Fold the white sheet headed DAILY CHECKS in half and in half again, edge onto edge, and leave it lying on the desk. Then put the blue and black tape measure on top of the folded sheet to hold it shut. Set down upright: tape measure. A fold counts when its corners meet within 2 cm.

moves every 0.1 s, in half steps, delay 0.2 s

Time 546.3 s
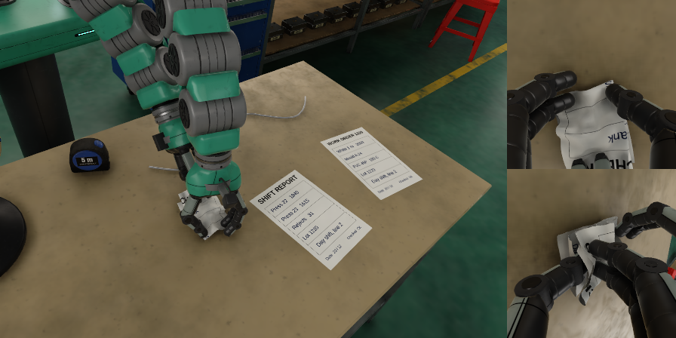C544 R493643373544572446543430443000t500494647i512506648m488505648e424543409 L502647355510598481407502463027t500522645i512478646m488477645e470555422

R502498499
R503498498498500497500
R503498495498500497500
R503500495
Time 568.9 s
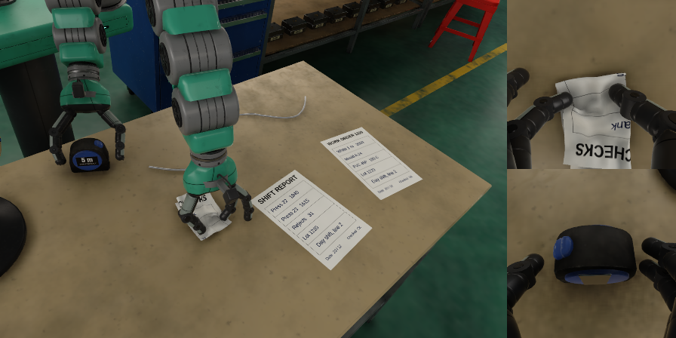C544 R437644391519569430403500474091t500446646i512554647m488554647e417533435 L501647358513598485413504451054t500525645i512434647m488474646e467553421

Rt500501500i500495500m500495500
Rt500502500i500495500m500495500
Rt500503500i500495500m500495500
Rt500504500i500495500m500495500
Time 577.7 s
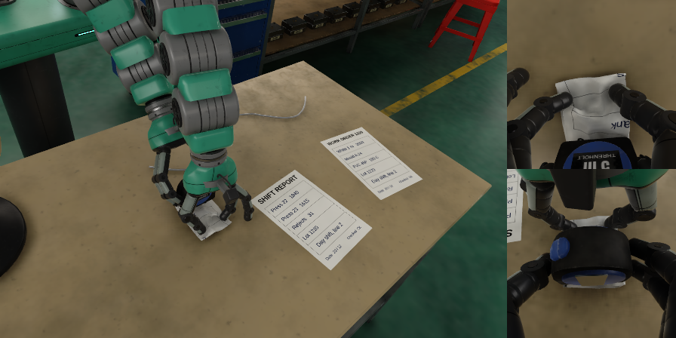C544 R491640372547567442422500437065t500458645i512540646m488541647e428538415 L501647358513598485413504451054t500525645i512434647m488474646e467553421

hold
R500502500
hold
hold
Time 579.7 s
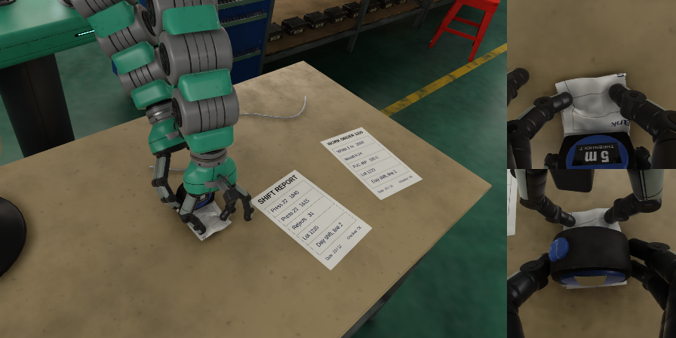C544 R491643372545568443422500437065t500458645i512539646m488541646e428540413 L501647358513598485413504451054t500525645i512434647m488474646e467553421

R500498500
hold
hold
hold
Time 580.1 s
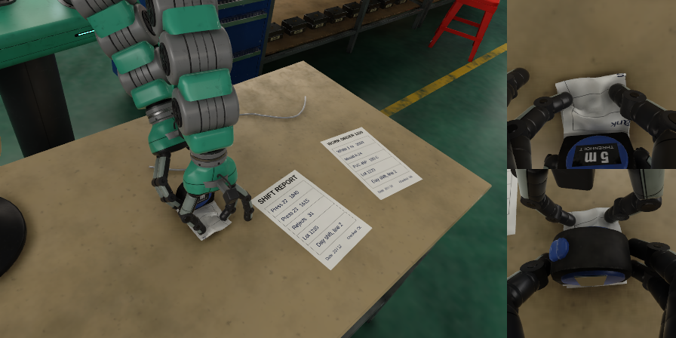C544 R491643372545569443422500437065t500458645i512539646m488541646e428540413 L501647358513598485413504451054t500525645i512434647m488474646e467553421

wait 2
R500502497t500517498i500486499m500488499
Rt500505500i500496500m500497500
R502502499t500499500i500501500m500501500
Rt500499500i500501500m500501500
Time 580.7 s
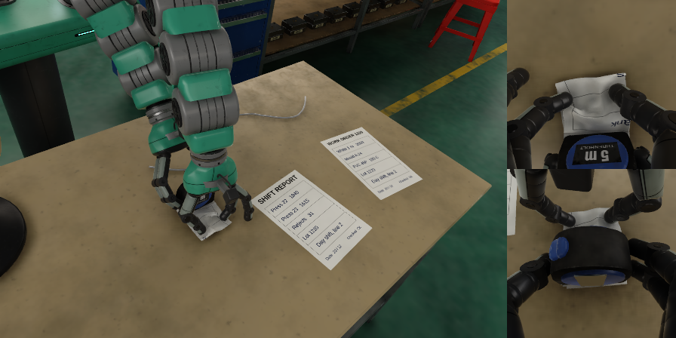C544 R491643372545569443422500437065t500458645i512539646m488541646e428540413 L501647358513598485413504451054t500525645i512434647m488474646e467553421

Rt500499500i500502500m500502500
Rt500498500i500502500m500503500
Rt500495500i500508500m500506500
Rt500488500i500512500m500511500
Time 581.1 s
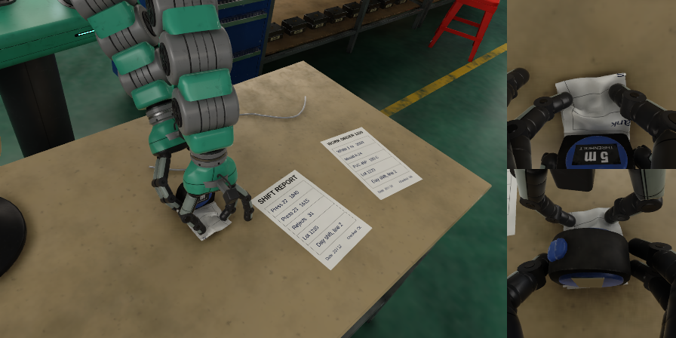C544 R491643372545569443422500437070t500455646i512542646m488543646e428540413 L501647358513598485413504451054t500525645i512434647m488474646e467553421

Rt500485500i500516500m500515500
Rt500487500i500514500m500514500
hold
hold
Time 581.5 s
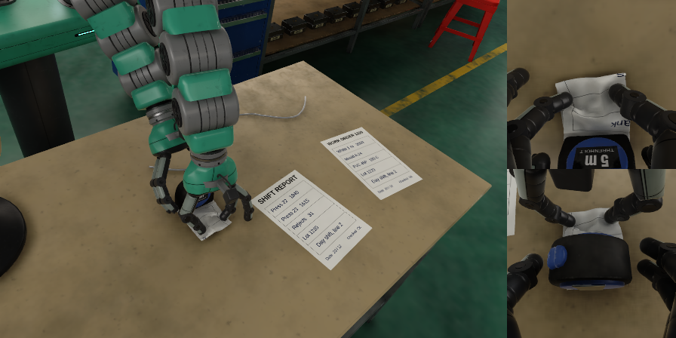C544 R491643372545569443422500437097t500442646i512556647m488556647e428541413 L501647358513598485413504451054t500525645i512434647m488474646e467553421

Ri500502500
hold
hold
hold
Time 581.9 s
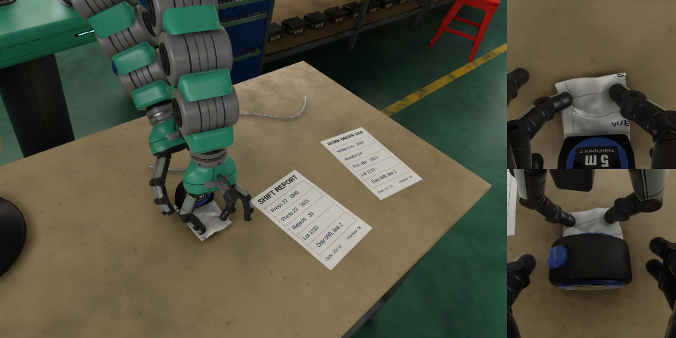C544 R491643372545569443422500437108t500437646i512562647m488562647e428541413 L501647358513598485413504451054t500525645i512434647m488474646e467553421

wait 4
R498500501
R493496508
R488492514
R482488522
R477486526
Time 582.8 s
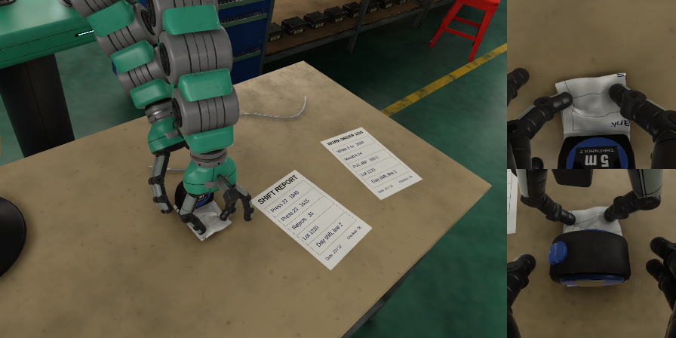C544 R490643373545569443422500437108t500437646i512562647m488562647e427540413 L501647358513598485413504451054t500525645i512434647m488474646e467553421

R474482528
R475480530
R475482533
R474486531501500502500
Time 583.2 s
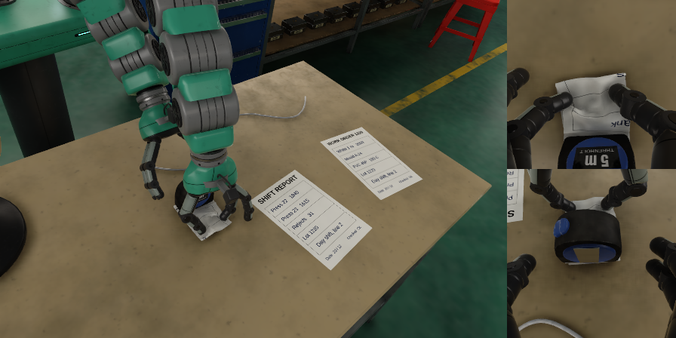C544 R485639379546568443422500437108t500437646i512562647m488562647e423537415 L501647358513598485413504451054t500525645i512434647m488474646e467553421

R477484529
R480484523
R483488521
R487494518
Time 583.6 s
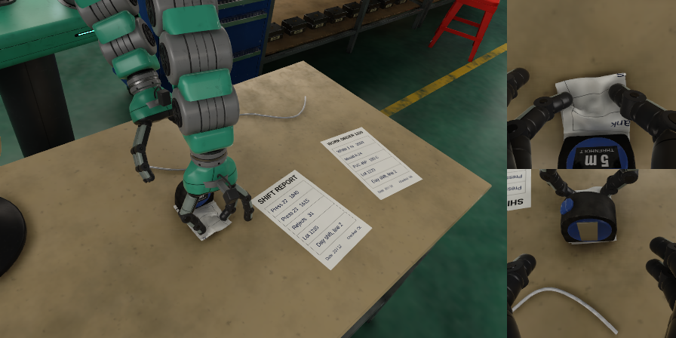C544 R480635385546569443422500437108t500437646i512562647m488562647e419532418 L501647358513598485413504451054t500525645i512434647m488474646e467553421

R493498511
hold
hold
L500500500
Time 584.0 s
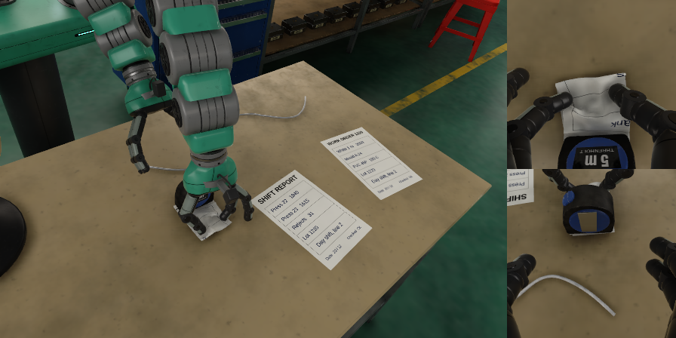C544 R477634388545569443422500437108t500437646i512562647m488562647e417530419 L501647358513598485413504451054t500525645i512434647m488474646e467553421

L500500503
L500496503
L500488500
L502480499
L504476502
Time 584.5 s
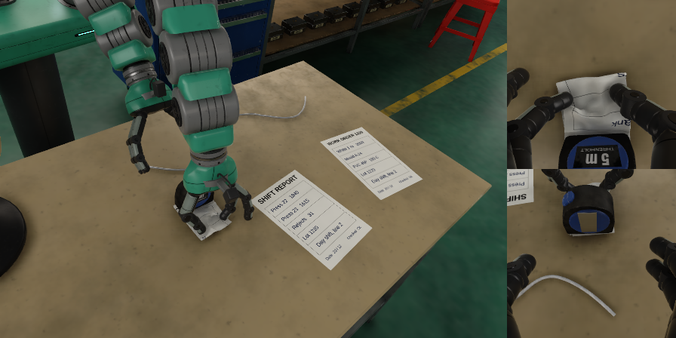C544 R478634388545569443422500437108t500437646i512562647m488562647e417530419 L501646359513598485413505451054t500526645i512434647m488475646e466552421

L505476503
L500502500
hold
hold
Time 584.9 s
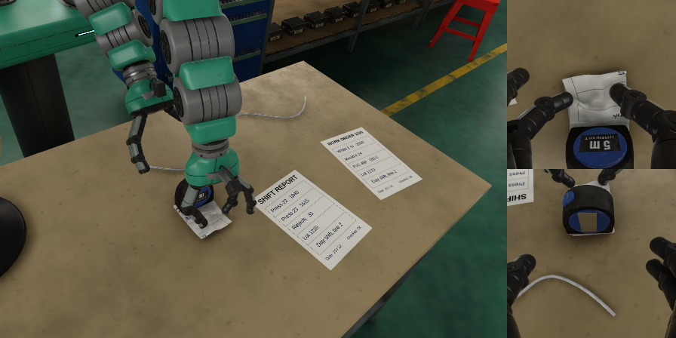C544 R478634388545569443422500437108t500437646i512562647m488562647e417530419 L502642359514598485413505451054t500526645i512434647m488475646e466549422

hold
hold
L502486499
L503474500
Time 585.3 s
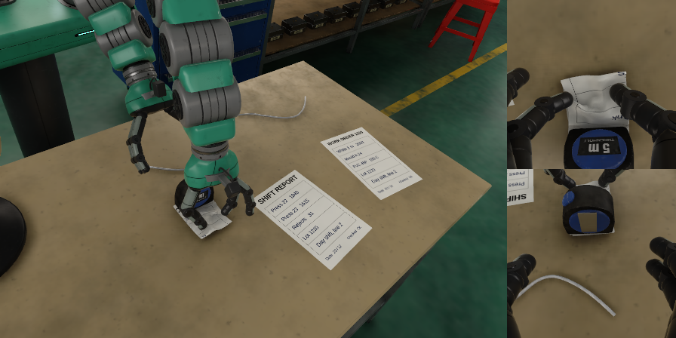C544 R478634388545569443422500437108t500437646i512562647m488562647e417530419 L502643359514598486413505451054t500526645i512434647m488475646e466550421

L502472503
L502476503
L502480503
L502484503
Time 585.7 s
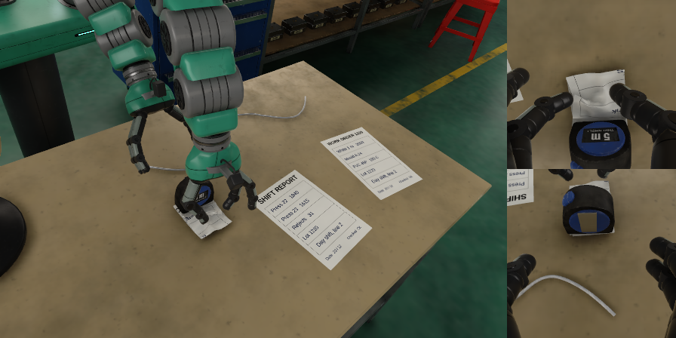C544 R478634388545569443422500437108t500437646i512562647m488562647e417530419 L502638359514598485413505451054t500526645i512434647m488475646e466547422

L502486503
L502488503
hold
hold
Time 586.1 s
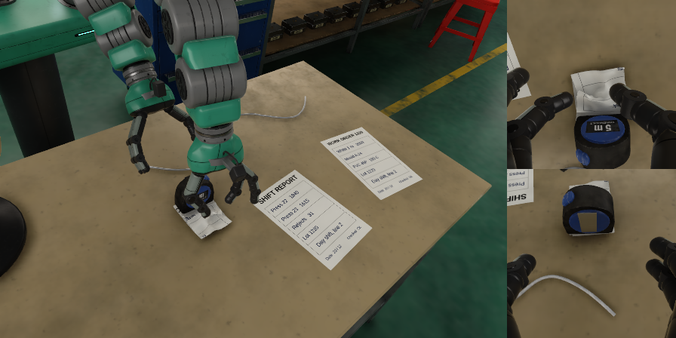C544 R478634388545569443422500437108t500437646i512562647m488562647e417530419 L503635359514598485413505451054t500526645i512434647m488475646e466545423

hold
R497498502t500495500i500505500m500506500 L505490506500496503500t500517500i500523500m500484500
R494496505499500498500t500491500i500511500m500511500 L509480511500490503500t500522500i500519500m500478500
R492496506t500490500i500510500m500510500 L514474517501488504500t500524500i500508499m500476500
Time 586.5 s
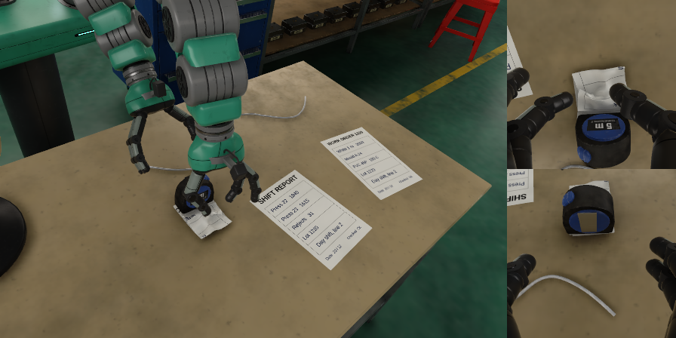C544 R477634388545569443422500437109t500436646i512563647m488562647e417530419 L503634360513598486413505451055t500526645i512435647m488474646e466544423

R491494507499500498500m500506500 L515470522501486507500t500521500i500492499m500479500
R491490507499500498500t500497500 L518466526501482507500t500516500i500485500m500481500
R489488509498500497500 L518466529502482506500t500517500i500484500m500481500
R487488510498500497500 L521474532502480506500t500515500i500487500m500487500
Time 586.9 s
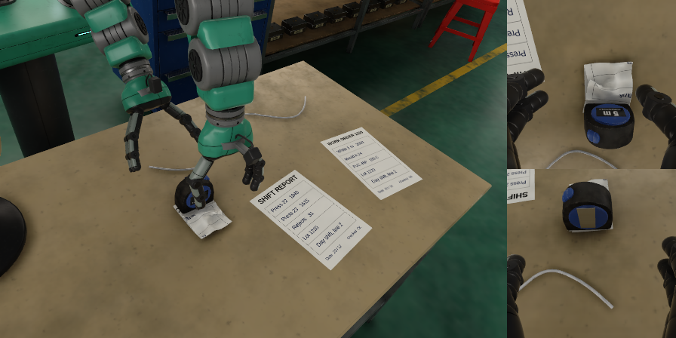C544 R475633390546568443422500437126t500426646i512574647m488574647e416530419 L506628364511599487418501442092t500555646i512446647m488446647e468541425

R486490511 L521482537503478508500t500511500i500489499m500489499
R484490512499500498500 L518486539505476506500i500493500
R483490514498500497500 L517488540505476506500t500504499m500496500
R484488512498500497500 L516490543505476506500
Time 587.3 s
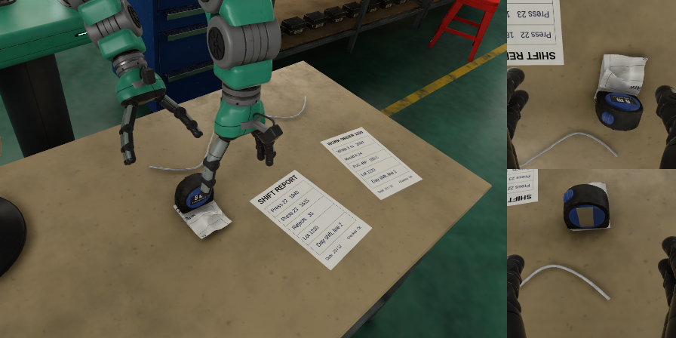C544 R473630392548566442422501437126t500425646i512574647m488574647e413528420 L510623371508599490428498430126t500572646i512428646m488428647e472536429

R485488510 L519492546505476506500
R485488510499500498500 L519494546505478506500
R484490512498500497500 L518492545507478505500
R484490512 L515492544505478503500
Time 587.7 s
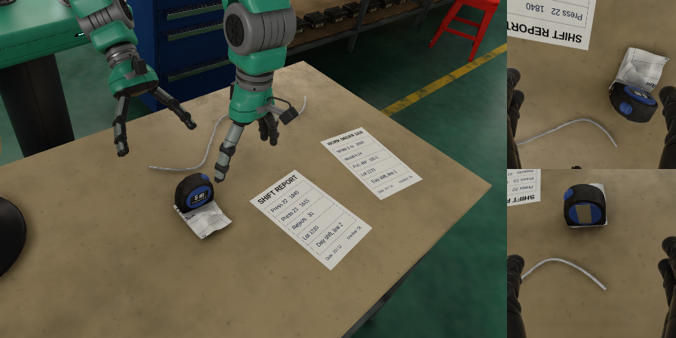C544 R470628394549565442423502437126t500425646i512574647m488574647e410527421 L513621380505600493440498420126t500575645i512426647m488425647e475532433

R485492510499500498500 L514492543504480505500
R488492507498500497500 L514494540504482505500
R489494506 L513500538504484505500
R492494506 L511502533504488505500
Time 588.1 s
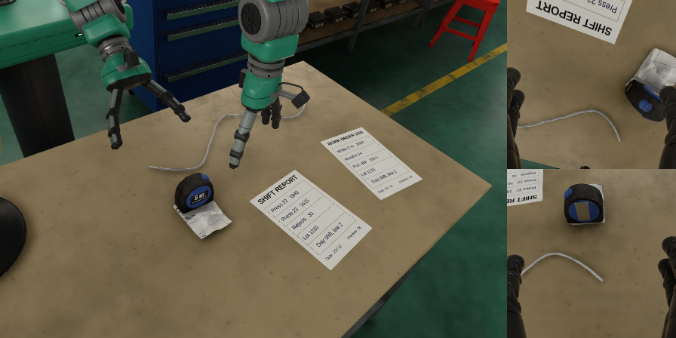C544 R466626397551563441423502436126t500425646i512574647m488574647e407526421 L517620389503600497454498411126t500576645i512426647m488426647e477529438

R494496505 L508500527502490503500
L504500515
hold
hold
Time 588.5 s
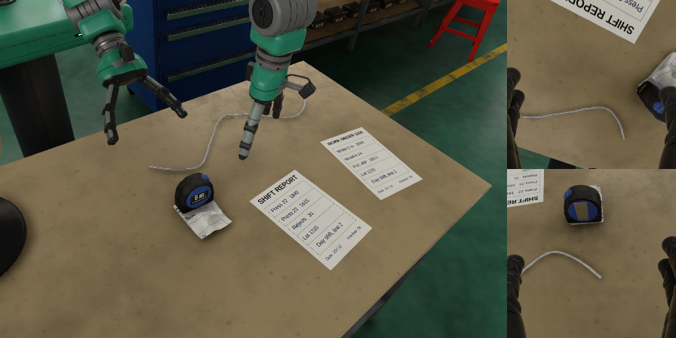C544 R464625398551562440423503436126t500425646i512574647m488574647e405526421 L519619397500600499463499407126t500576645i512426647m488426647e480527442

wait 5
R500500500500500497500
hold
R500500500500500500500
hold
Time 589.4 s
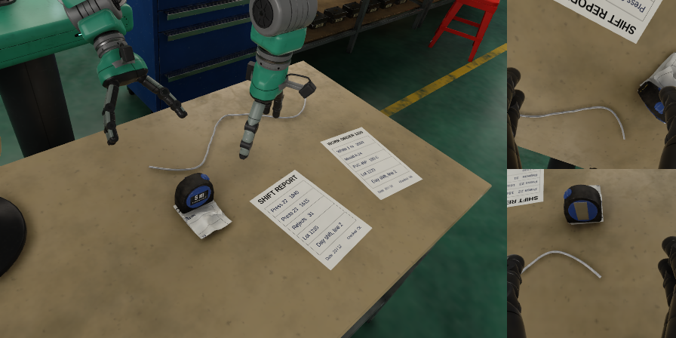C544 R464625398552562440423503436126t500425646i512574647m488574647e405526421 L519620397500600499463499407126t500576645i512426647m488426647e480527442

hold
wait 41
R502502499t500506500i500495500m500494500 L499498493500502500500t500493501i500506500m500506500
R503502498t500511500i500489500m500489500 L499498486499506498500t500487501i500511500m500512500
R508504497t500511500i500489500m500489500 L497500480499510498500t500488500i500511499m500511499
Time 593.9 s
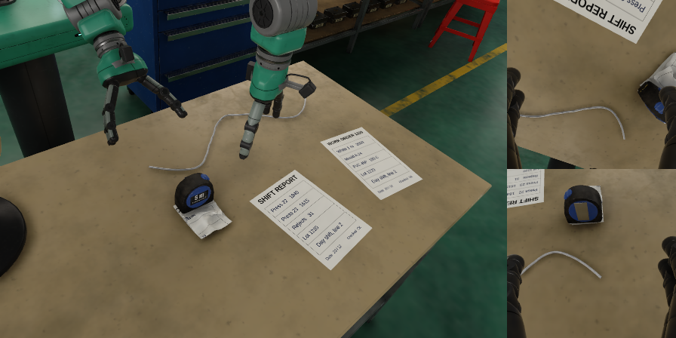C544 R464625398552562440423503436126t500425646i512574647m488574647e405526421 L519620397500600499463499407126t500576645i512426647m488426647e480527442

R509506495t500509499i500491499m500491499 L494502477499512498500t500491499i500510499m500510499
R509506493501500502500t500502501i500498501m500498501 L492502473498512497500t500494500i500511500m500511500
R510506490t500496500i500500499m500500499 L492502471496514495500t500495500i500512500m500512500
R511506488t500500499i500498500m500498500 L492502468496516495500t500495500i500512500m500512500
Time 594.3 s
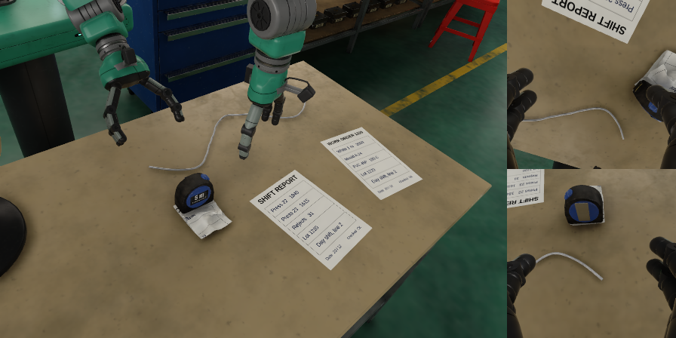C544 R466626397552562440423503436106t500438646i512561647m488561647e406527421 L518619393501600499457499410105t500562646i512439647m488439646e480529440

R513504490498500501500t500503499 L491504466498516497500t500494500i500511500m500512500
R513504490t500503500 L487504464498518497500t500492500i500512500m500512500
R513504490t500511502i500491501m500491501 L486506463496518495500t500492500i500512500m500512500
R513506487t500501500i500499500m500499500 L484508464496518495500t500491500i500512500m500512500
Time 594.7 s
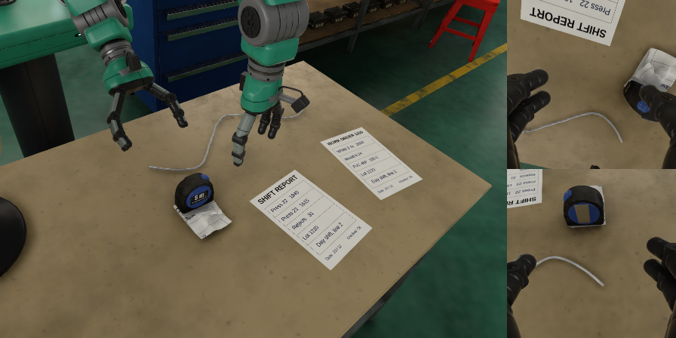C544 R468627395551562441423503437105t500437646i512560647m488560647e408528420 L517620387503600497449499414087t500556646i512452647m488452646e477531436

R514508489501498502500t500505500i500497500m500497500 L484508464496518495500t500491500i500512500m500512500
R514510489t500497499i500504499m500504499 L481510464496520495500t500491500i500511500m500511500
R514510489501500502500 L480510462496520495500t500491500i500505500m500505500
R514510489 L477512462498520494500t500488500i500505500m500504500
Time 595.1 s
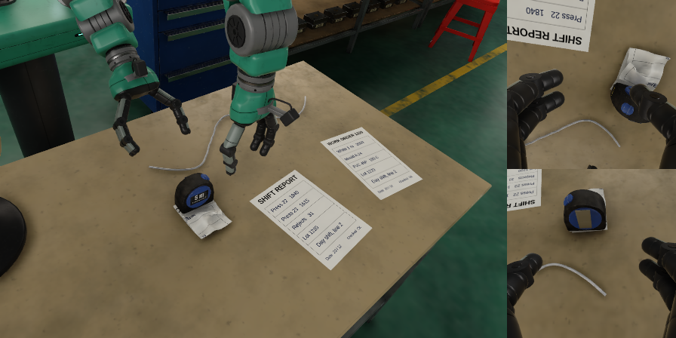C544 R471628393550563441423502436095t500443646i512555647m488555647e410529419 L513621378506600494436499423060t500545646i512467647m488468647e475533432

R515510490 L476512460498518494500t500488500
R513508490498498501500 L475516459498518494500t500499500m500502500
R511508491t500499500 L474518457499518493500t500495499i500506499m500506499
R511506491501500502500 L473522460499518493500t500495500i500500499m500501500
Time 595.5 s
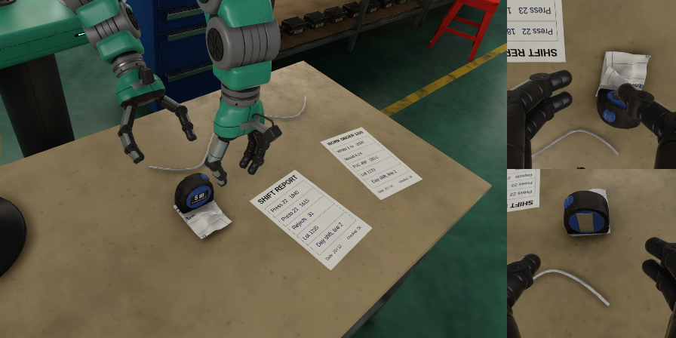C544 R474631390550564441423501436099t500441646i512558646m488558646e413530419 L509624370508599491426500433040t500532646i512474647m488474647e471537428

R511506491e512500506 L477526467498516494500t500492498i500503499m500503499
R511506491e512502506 L485530478499514496500t500499500i500498500m500498500
R512506493e510504500 L489530486499510496500t500499500
R509506493e508506497 L494532492t500501501i500498501
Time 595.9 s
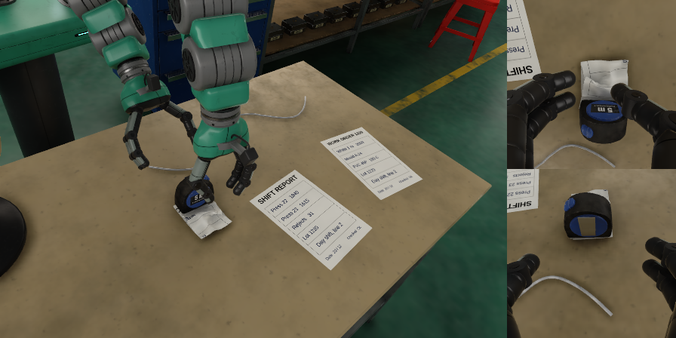C544 R476632389549564441423500436100t500440646i512558646m488558646e415531419 L504628362511599490419504442033t500527646i512477646m488477646e467542423

R508506494498500501500e506504498 L496532498500502500500
R508504494 L499528498
R506504495 L499522498
L499512498
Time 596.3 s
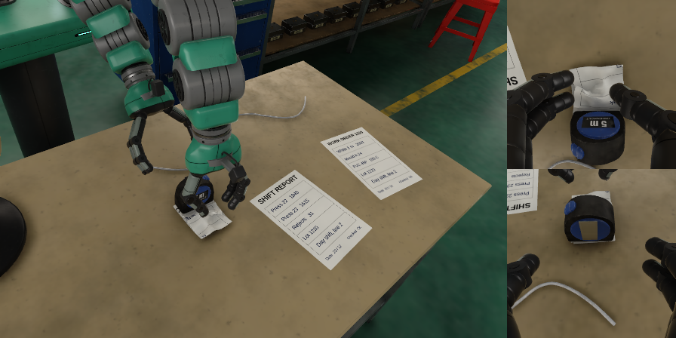C544 R478633387549564441423500436101t500440646i512558646m488558646e417532419 L502634360513599489415505447033t500526646i512476646m488476646e466546421

hold
hold
R500500500501500502500
hold
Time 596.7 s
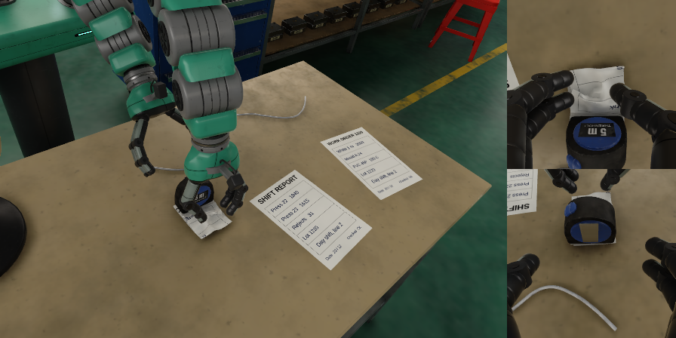C544 R479634386549564441423500436101t500440646i512558646m488558646e418533419 L501639360513599489415505447034t500526646i512475647m488476646e466548420

R502502499t500501500i500499500m500499500 L500502500
R503506495t500507501i500494501m500494501 L498504501
R508510491t500502499i500497500m500497500 L498506501
R511512488t500504500i500496500m500496500 L497506502
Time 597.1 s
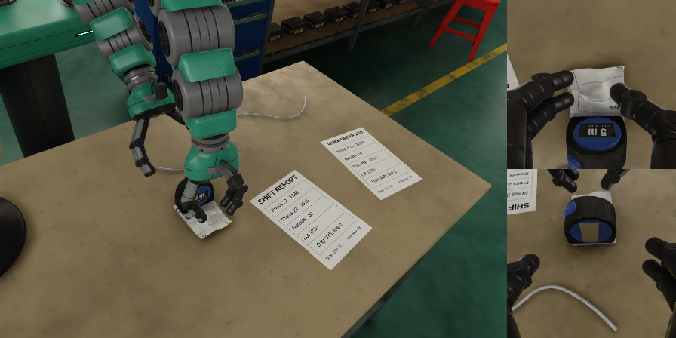C544 R480634386548565441423499436100t500441646i512558646m488558646e418533419 L501639360513599489415505447034t500526646i512475647m488476646e466548420

R512512486500502500500t500512500i500490500m500490500 L497508502
R513512484t500499500i500499500m500499500 L497508502499500498500
R515512483499502498500t500497500i500503500m500503500 L497510502
R515512483 L498512504
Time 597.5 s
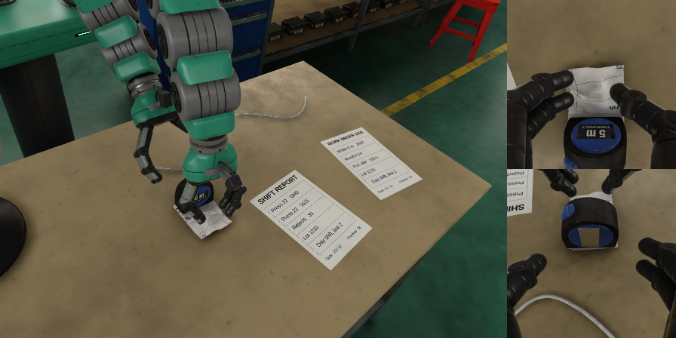C544 R482637384548565441423499437087t500447646i512552647m488552647e420535418 L501640360513599489415505447034t500526646i512475647m488476646e465548420

R516512482 L500514503
R518514481 L501512502
R516514482500502500500 L500510500
R515514483 L502510499
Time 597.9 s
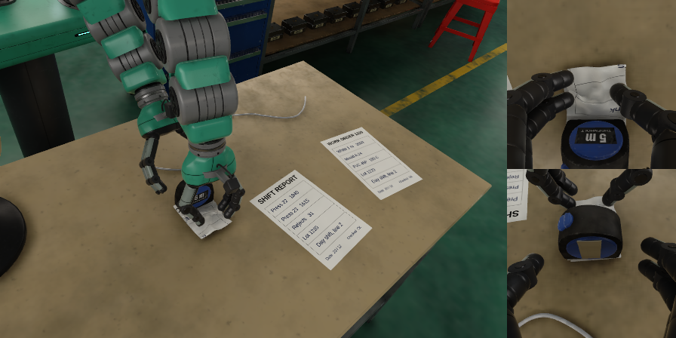C544 R485640379548564440422499437092t500445646i512554647m488554647e423538416 L501642360513598488415505447034t500526646i512475647m488476646e465549421

R513510484 L503510498
R512506483 L503508498
R512504483 L502506496
R509504485 L502506496
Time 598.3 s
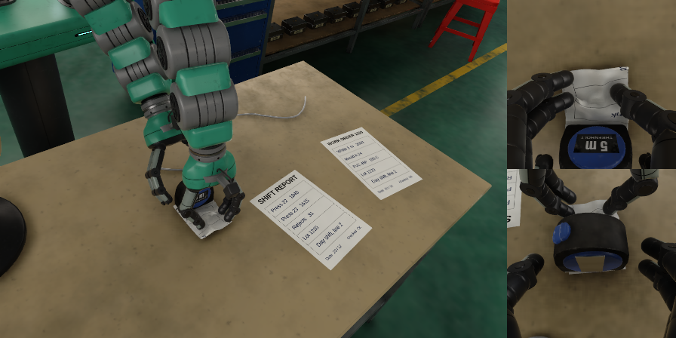C544 R488642376547565440421499438093t500445646i512554647m488554647e426541415 L501645360513598488415505447034t500526646i512475647m488476646e465550420

R505502491
L502502499
hold
hold
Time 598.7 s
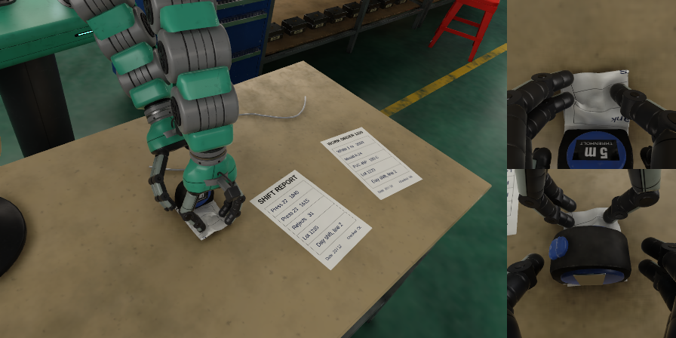C544 R490643373547564440421499438093t500445646i512554647m488554647e427542414 L501646359513598488415505447034t500526646i512475647m488476646e466552420

hold
L498502501
L500508500
L500512500
L500514500
Lm500500501
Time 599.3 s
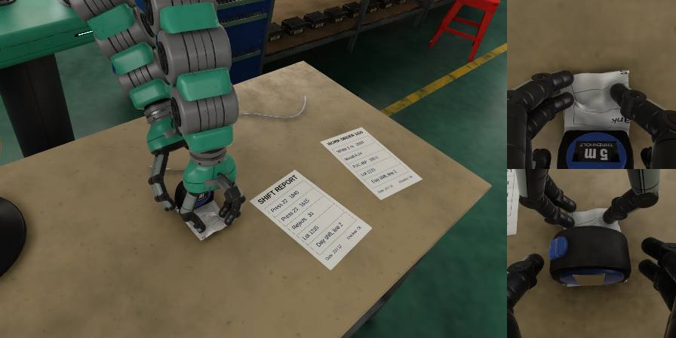C544 R490643373547564440421499438093t500445646i512554647m488554647e427542414 L501646359513598488415505447034t500526646i512475647m488476646e466552420

L501514502
L501512502
hold
hold
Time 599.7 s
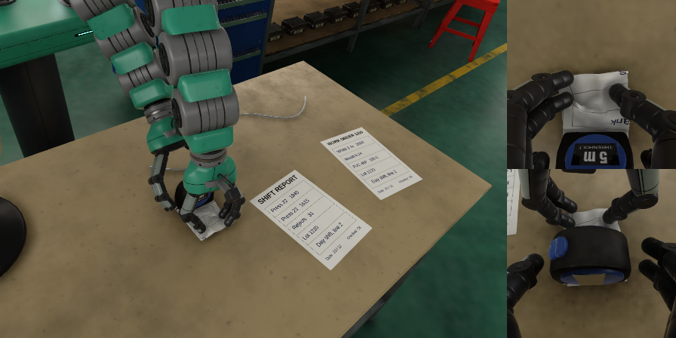C544 R490643373547564440421499438093t500445646i512554647m488554647e427542414 L501647359513598488415505447033t500525645i512475647m488475646e466553420

Lt500501501
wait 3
Lt500502501
hold
hold
L501514502500500500500m500499500
hold
L501514502500500500500
L501514502498500501500
hold
